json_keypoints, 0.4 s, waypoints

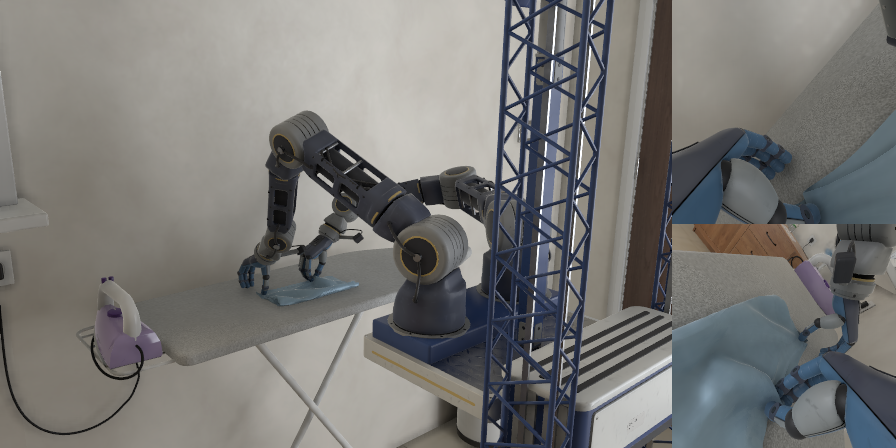R 767 3 898, 5 4 -100, 7 100 4, 1, tips 13 36 102, 18 49 105, 3 49 104, -11 45 102. L 804 166 896, 10 1 -99, -99 -8 -10, 47, tips 13 -9 104, 17 -69 106, 3 -69 105, -10 -69 102. Camera -619 1012 1498, 76 -60 -25, -62 -79 0
{"right": {"points": [760.9, -1.4, 1018.2, 766.5, -6.9, 898.0, 768.0, 13.5, 898.9], "thumb": [12.9, 35.7, 102.3], "index": [17.6, 49.2, 105.0], "middle": [3.2, 48.5, 104.0], "ring": [-10.8, 44.6, 102.5]}, "left": {"points": [791.5, 165.0, 1015.4, 770.6, 163.3, 892.6, 837.3, 168.7, 899.5], "thumb": [12.6, -8.9, 103.9], "index": [17.4, -68.7, 105.5], "middle": [3.1, -68.9, 105.3], "ring": [-10.4, -69.0, 102.1]}}

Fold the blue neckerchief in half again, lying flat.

{"right": {"points": [755.2, 2.7, 1036.8, 760.9, -2.6, 916.6, 762.3, 17.3, 917.5], "thumb": [13.9, 40.5, 100.5], "index": [17.2, 43.2, 102.8], "middle": [3.3, 47.6, 103.6]}, "left": {"points": [790.4, 166.3, 1013.5, 768.0, 164.6, 890.6, 837.5, 170.3, 897.8], "thumb": [8.3, -6.6, 104.1], "index": [17.3, -68.9, 105.5], "middle": [3.2, -69.1, 105.3], "ring": [-10.4, -69.2, 102.2]}}
